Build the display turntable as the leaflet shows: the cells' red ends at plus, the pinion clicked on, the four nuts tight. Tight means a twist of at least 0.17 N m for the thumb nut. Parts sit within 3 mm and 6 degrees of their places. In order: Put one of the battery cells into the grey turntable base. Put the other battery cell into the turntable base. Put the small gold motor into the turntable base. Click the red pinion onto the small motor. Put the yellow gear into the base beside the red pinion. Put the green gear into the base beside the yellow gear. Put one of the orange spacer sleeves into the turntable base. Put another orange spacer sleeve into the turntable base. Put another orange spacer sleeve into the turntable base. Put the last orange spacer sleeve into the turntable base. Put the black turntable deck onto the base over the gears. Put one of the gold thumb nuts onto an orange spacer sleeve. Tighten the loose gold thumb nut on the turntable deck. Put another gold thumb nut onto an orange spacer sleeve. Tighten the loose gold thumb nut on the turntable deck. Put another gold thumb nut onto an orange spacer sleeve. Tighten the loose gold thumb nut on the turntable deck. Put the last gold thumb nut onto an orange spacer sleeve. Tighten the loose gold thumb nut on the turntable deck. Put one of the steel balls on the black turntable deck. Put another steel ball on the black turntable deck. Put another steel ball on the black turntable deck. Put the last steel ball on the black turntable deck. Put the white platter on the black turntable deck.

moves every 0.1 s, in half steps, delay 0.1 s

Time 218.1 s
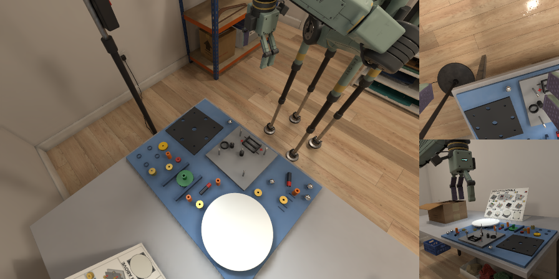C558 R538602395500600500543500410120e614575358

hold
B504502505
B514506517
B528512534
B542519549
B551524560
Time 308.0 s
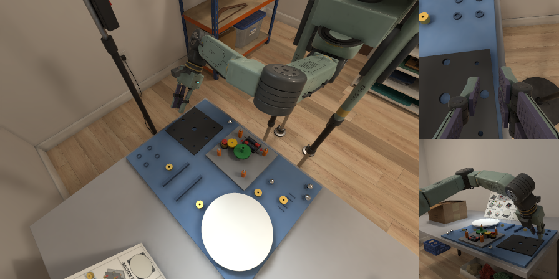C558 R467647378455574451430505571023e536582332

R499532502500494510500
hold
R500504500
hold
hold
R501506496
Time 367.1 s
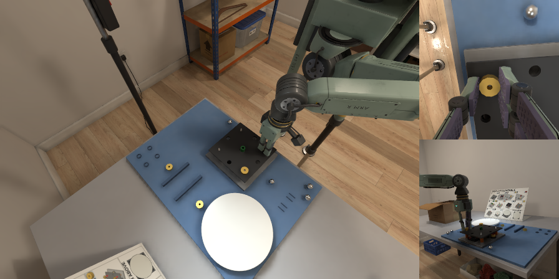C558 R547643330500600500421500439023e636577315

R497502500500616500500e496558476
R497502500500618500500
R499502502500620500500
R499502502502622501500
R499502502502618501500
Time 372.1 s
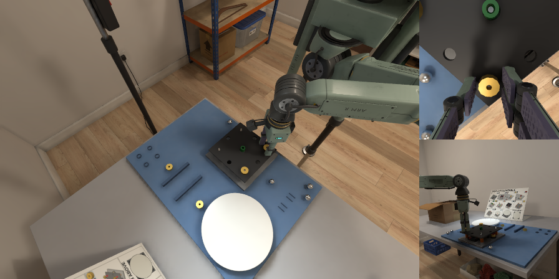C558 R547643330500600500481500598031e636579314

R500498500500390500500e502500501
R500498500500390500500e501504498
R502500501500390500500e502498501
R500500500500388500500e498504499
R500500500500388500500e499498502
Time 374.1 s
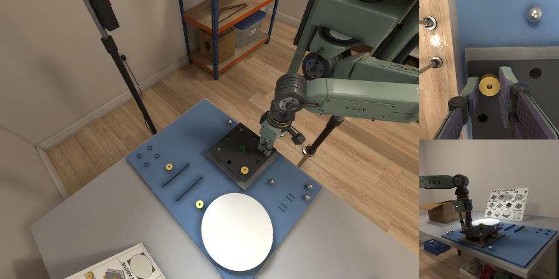C558 R547643330500600500414500449023e636582313

R500500500500614500491
R498498499500616500500
R498498499500616500500
R498498499500616500500
R498500499500614500500e495522493
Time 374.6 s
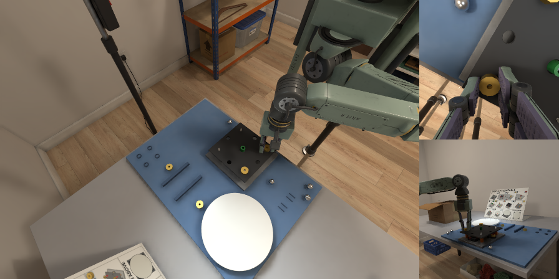C558 R547643330500600500411500546023e634594309

R500500500500614500500e497510498
R500500500500614500500e498506499
R499498502500616500500e502494501
R499498502500614500500
R499498502500612500500e498502499
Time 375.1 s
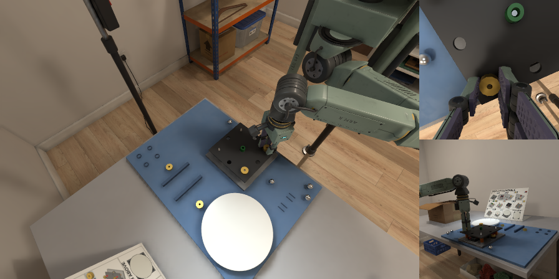C558 R547643330500600500493500600023e634596308

R499500502500614500500e497498500
R500500503500616500500e497500500
R500500503500616500500e499496502
R500500503500614500500
R500500503500614500500e500490503
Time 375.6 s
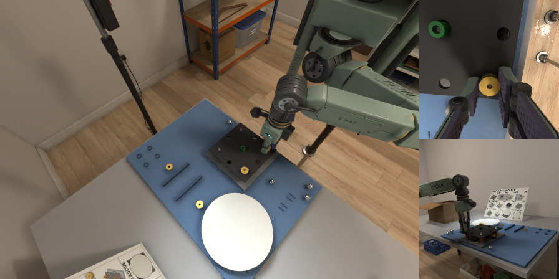C558 R547643329500600500581500559023e634596308

R502498501501614498500
R500498503500614500500e498506499
R502498501500614500500e502498501
R500498503500616500500
R502498501501616498500e499492502
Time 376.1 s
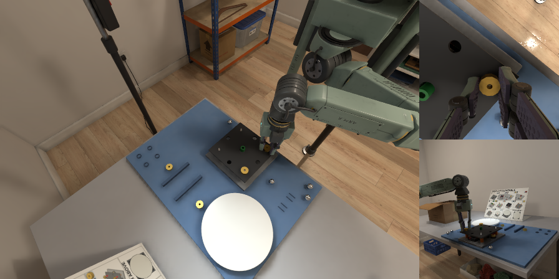C558 R547643329499600500593500463023e634597308

R502498501501616498500e500496500
R502498501500614500500
R502498501500614500500
R502498501500608500500
R502498501500570500500
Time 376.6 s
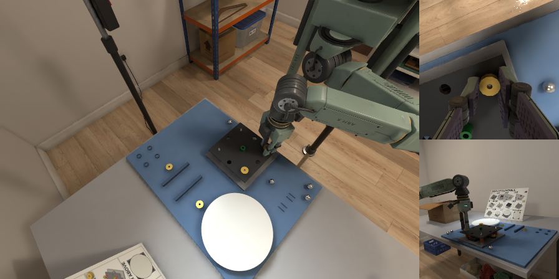C558 R547643330500600500518500402023e632602307

R500498500500530500500
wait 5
R500496500
hold
hold
R500496500500478500515
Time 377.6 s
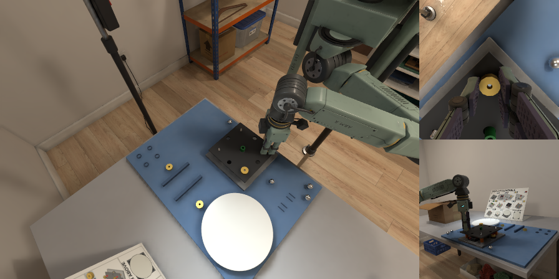C558 R547643330500600500496500400023e632603306

R500496500500452500508
R500496500500422500500
R500500500500402500500
R500502500500390500500e513450513
R500500500500388500500
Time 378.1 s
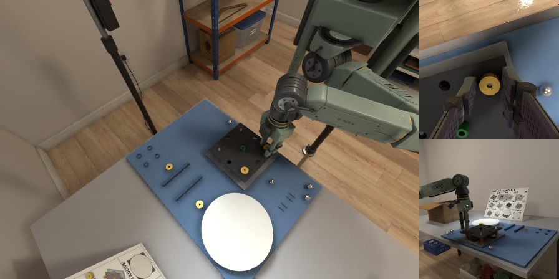C558 R547643330500600500560500420031e634595308

R500500500500386500500
R500500500500388500500
R502500501500390500500
R500500500500390500500
R500500500502388501500
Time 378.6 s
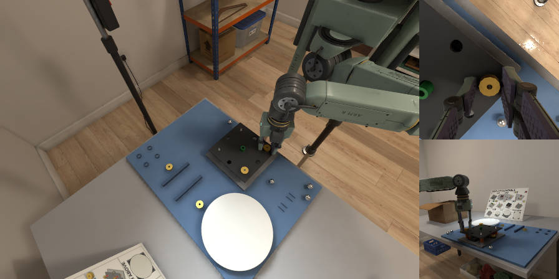C558 R547643330501600500600499507031e635583312

R500498500502388501500e506474512
R500498500500386500500e503486505
R500498500500388500500e501488506
R500500500500388500500e502498501
R501500498500388500500e503498502
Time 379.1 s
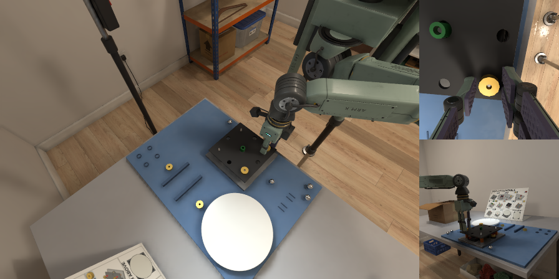C558 R547643330500600500549500587031e636579314

R500500500500388500500e501506498
R502500501500388500500e502500501
R500500500500390500500e501504498
R501500498500388500500e503496502
R500500500500386500500e498504499
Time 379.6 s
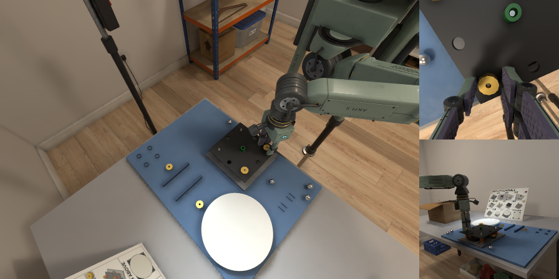C558 R547643330500600500454500589031e636579314

R500500500500390500500e497498500
R500500500500390500500e497504498
R500500500500388500500e499498502
R500500500500390500500e498504499
R500500500500390500500e499498502
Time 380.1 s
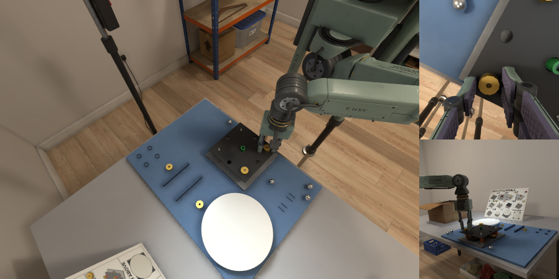C558 R547643330500600500401500511031e636579314

R500500500500388500500e500504497
R500500500500386500500
R498500499500388500500e500466513
R501500498500394500500
R500500500502432501500
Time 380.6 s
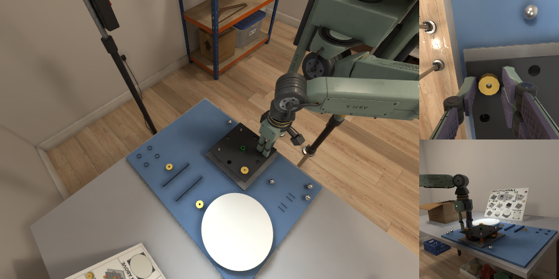C558 R547643330500600500435500424031e636574316

R500498500502474501500
hold
R500500500500500500500
hold
R500500500500502500484
R500500500500506500500
R500500500500516500500
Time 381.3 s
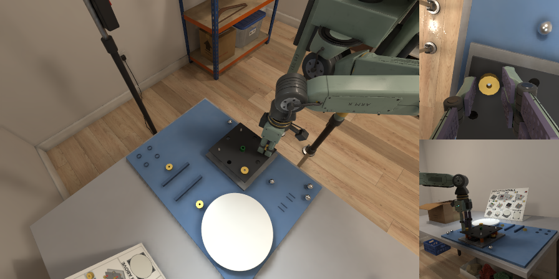C558 R547643330500600500444500417028e636572317

R500500500500552500500
R500500500500590500500
R500500500500610500500e496554476
R500500500500612500500
R500500500500616500500
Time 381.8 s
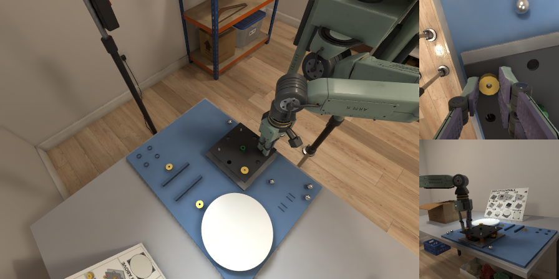C558 R547643330500600500406500467023e636582313

R500500500500614500500
R500500500500614500500e494552482
R500500500500614500500
R500500500500614500500
R500500500500614500500e495522493
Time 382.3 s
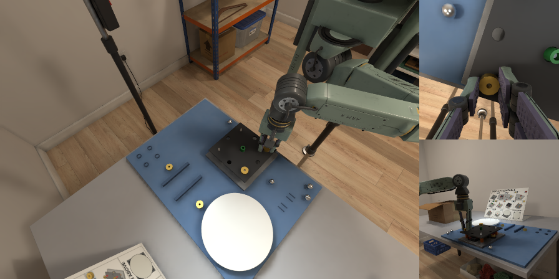C558 R547643330500600500422500563023e634594308

R499500502500612500500e497506498
R497500500500614500500e497504498
R497500500500616500500e503496500
R500498500502616501500
R499500502502616501500e505490504
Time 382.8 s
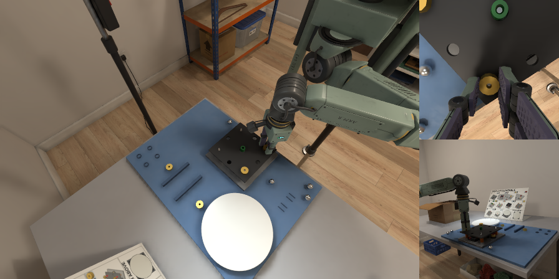C558 R547643330500600500511500599023e634596308

R499500502500614500500
R499500502500612500500e497506498
R499498502500614500500e500498500
R500498500502616501500
R500498500500616500500e503492502
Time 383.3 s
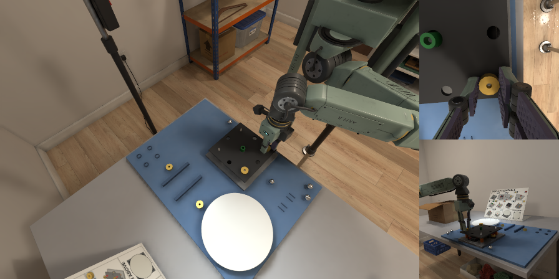C558 R547643330500600500590500543023e634596308

R500498500500614500500e500500500
R500498500500614500500e503490502
R500498500500614500500e502496501
R500500500500616500500e500500500
R500500500500614500500e502494501
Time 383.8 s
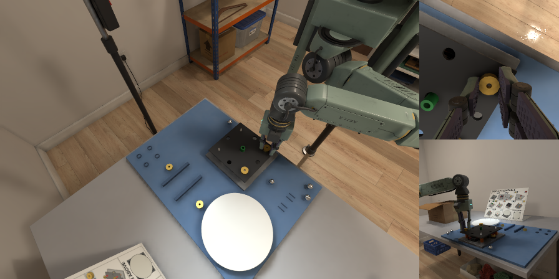C558 R547643329500600500585500447023e634596308

R500500500500614500500
R500500500500612500500
R500500500500608500500
R500500500500570500500
R500500500500530500500
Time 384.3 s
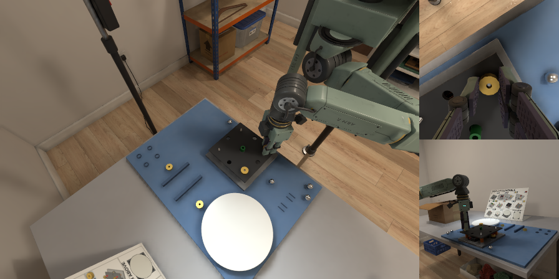C558 R547643330500600500505500400023e632601307

hold
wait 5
R502502501
hold
hold
R500502500500478500515
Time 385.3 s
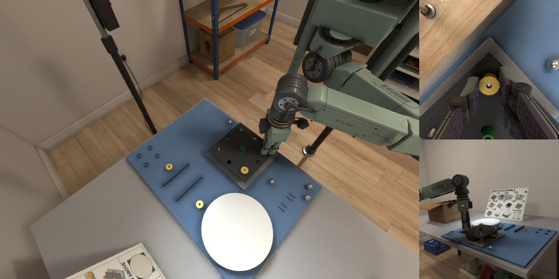C558 R547643330500600500499500400023e632602307

R500502500500452500508e506478505
R499500502500422500500
R500498503500402500500
R502498501500392500500
R500498500500388500500
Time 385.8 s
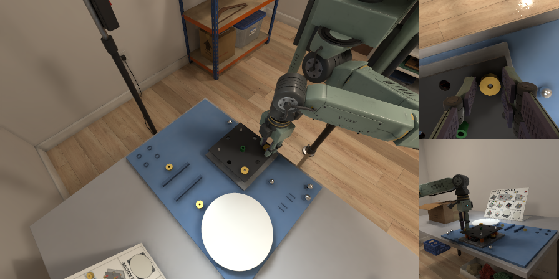C558 R547643330500600500563500422031e634594309

R498500499502390501500
R500500500502388501500e509452517
R500500500500388500500
R500500500500388500500
R500500500500392500500
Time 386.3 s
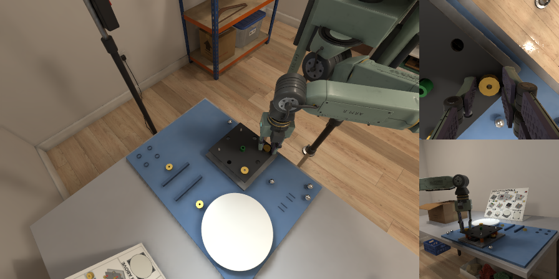C558 R547643330500600500600500510031e636581313

R501500498500390500500e501488506
R500498500500386500500e502498501
R500500500502388501500e504510498
R501500498500388500500e502500501
R500500497500388500500e500506497
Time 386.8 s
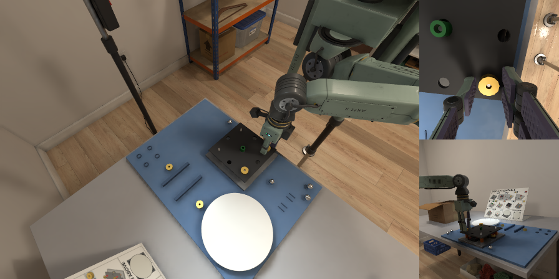C558 R547643330500600500547500588031e636580314

R498500499500388500500
R497500500500390500500e498500499
R500500500500390500500e499498502
R500500500500390500500e500510497
R502500501500390500500e500496503
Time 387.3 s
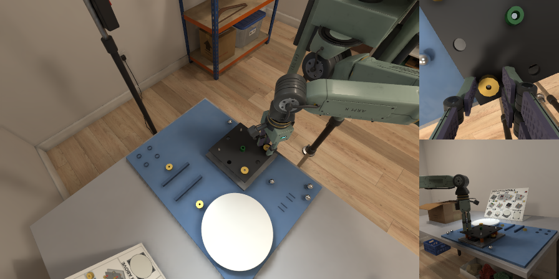C558 R547643330500600500453500588031e636579314

R500500503500390500500e500508497
R502500501500388500500e500496503
R500500500500388500500e500508497
R501500498500390500500e499496502
R498500499500388500500e498506496
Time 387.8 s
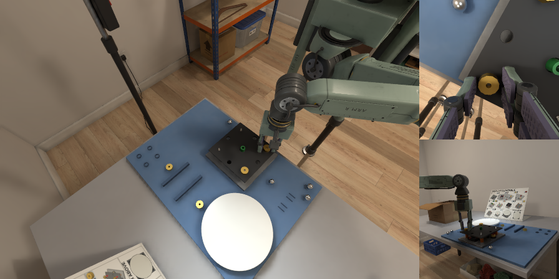C558 R547643330500600500400500510031e636580314

R500500500500388500500e499494502
R500502500500390500500e501486506
R501500498500392500500e502492504
R500500500500396500500
R500500500500432500500e501488506
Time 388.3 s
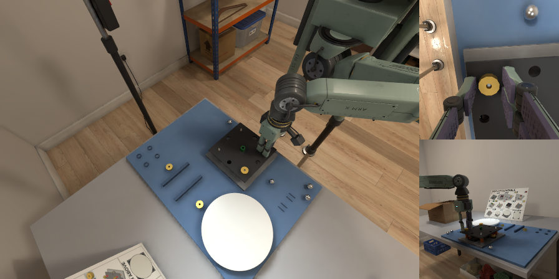C558 R547643330500600500435500424031e636577315

hold
R500500500502496501500
hold
R500500500500500500484
R500500500500506500500
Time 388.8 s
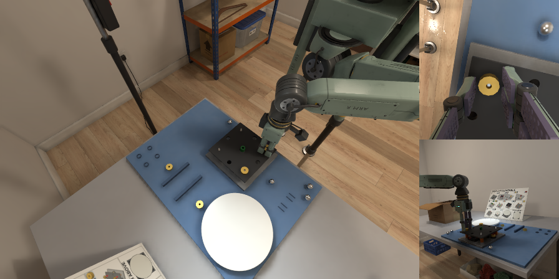C558 R547643330499600500445500416031e636577315

R500500500500518500500
R498500499500554500500
R498500499500590500500
R498500499500610500500
R498500499500616500491e493552479
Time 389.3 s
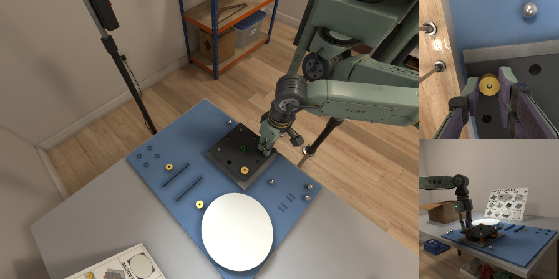C558 R547643330500600500409500457023e636583312

R497500500499614502500
R497498500499614502500
R497498500500614500500
R497498500502614501500
R497498500502616501500e497520495
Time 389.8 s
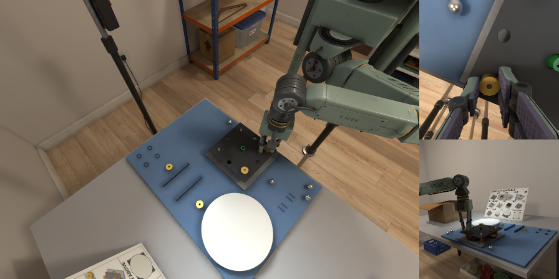C558 R547643330501600500416501554023e634594308

R497500500502616501500e500510497
R498500499500616503500e500498503
R498500499500616503500e503500502
R497500500500614500500
R497500500500614500500e498500499
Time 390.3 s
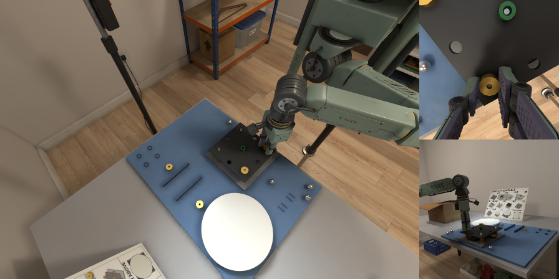C558 R547643330500600500502500600023e633596308

R499498502500614500500
R499498502500614503500e503498502
R500498500502616501500e503496502
R500498500500616500500e502494501
R500498500500616500500e502494501
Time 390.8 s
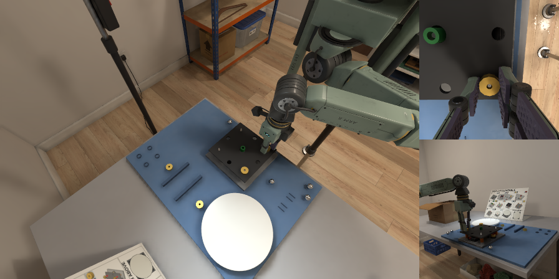C558 R547643330500600500586500551022e634596308

R500498500500616500500
R498498499500614500500e498502499
R498498499500616500500e500496500
R498498499500614500500e500496500
R498498499499614502500e503492502
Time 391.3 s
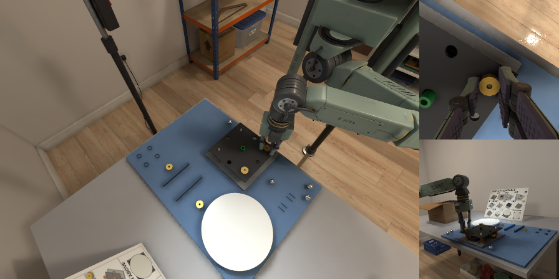C558 R547643330500600500588500453022e633596308

R498498499499614502500
R498498499499616502500
R498498499500614500500
R498498499500606500500
R498498499500568500500
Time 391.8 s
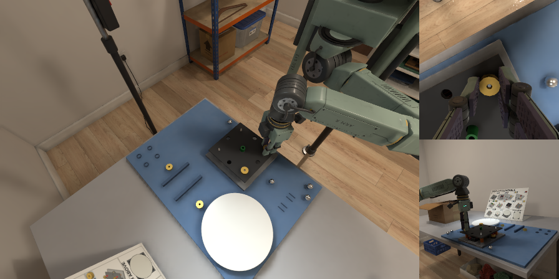C558 R547643330501600500509500400022e632603306

R498498499499528502500e500502500
hold
hold
R498498499500478500514e509462507
R498498499500452500508e518442512
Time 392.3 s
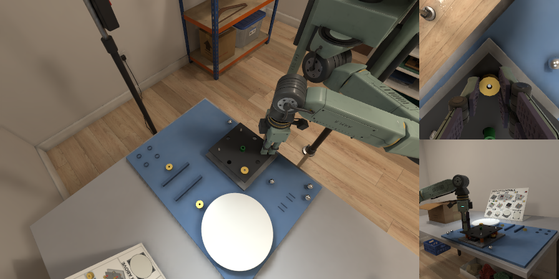C558 R547643330500600500501500400024e632601307

R500498500500420500500
R500500503499398502500
R500500503500386500500e512452514
R500500500500386500500
R500500500502386501500e507466513
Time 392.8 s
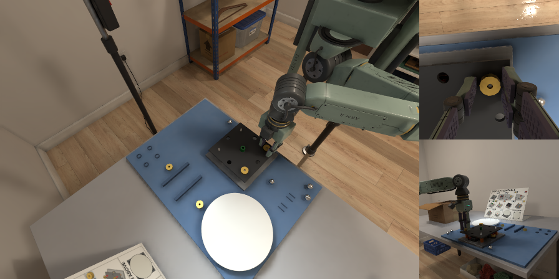C558 R547643330500600500576500435031e635587310

R500500500499384502500
R500500500500384500500
R500500500500388500500
R501500498502386501500e504478511
R501500498500386500500e502508497
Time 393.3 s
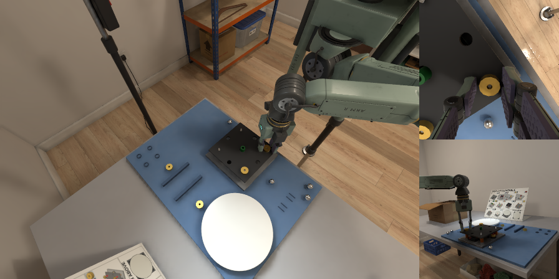C558 R547643330500600500595500531031e636578314

R498500499500386500500e502506497
R497500500500386500500e500506497
R500498500500388500500e500496503
R500498500500384500500e500508497
R501498498500384500500e500494503
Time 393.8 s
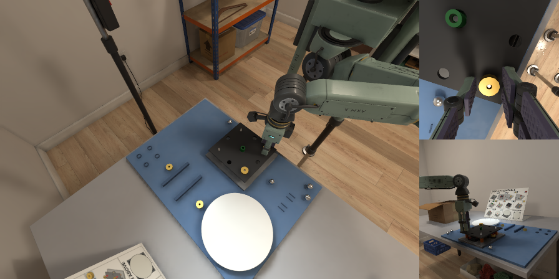C558 R547643330500600500525500597031e636580313

R500500500500386500500e502498501
R500500500500386500500e500492503
R500502500500384500500e500502500
R500500500500386500500e500498500
R502500501500386500500e498512496
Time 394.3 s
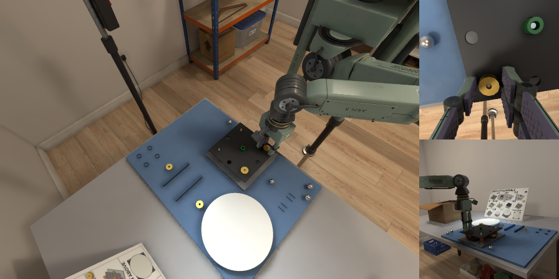C558 R547643330500600500431500573031e636579314

R500498500500384500500e500500500
R500500500500384500500e499498502
R500500500500384500500e499490504
R502502501500386500500e500502500
R500500500500386500500e500498500
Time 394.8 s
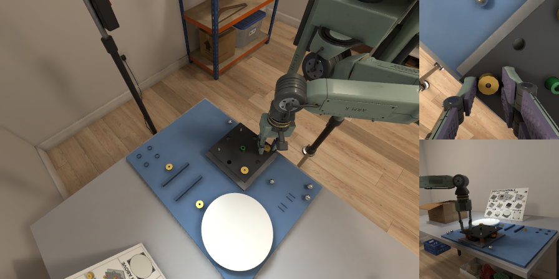C558 R547643330500600500402500479031e636579314

R499500502500392500500
R499500502500430500500
hold
hold
hold
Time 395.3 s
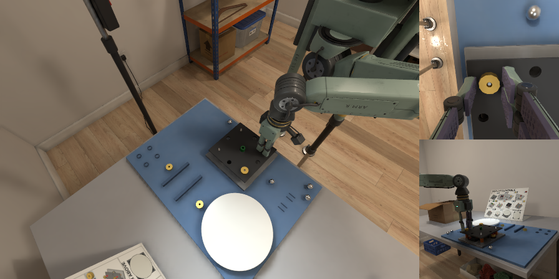C558 R547643330500600500425500434031e636575315

R500500500500506500479
R500500500500518500500
R500500500500552500500e500530487
R501500498500588500500
R500498500500608500500
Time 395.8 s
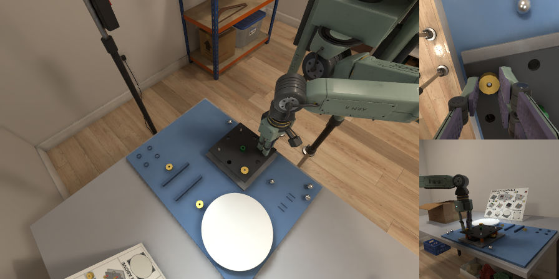C558 R547643330500600500407500462023e636580313

R500498500500612500500
R500498500500610500500
R500498500500610500500e492550484
R498498499500614500500
R498498499500610500500
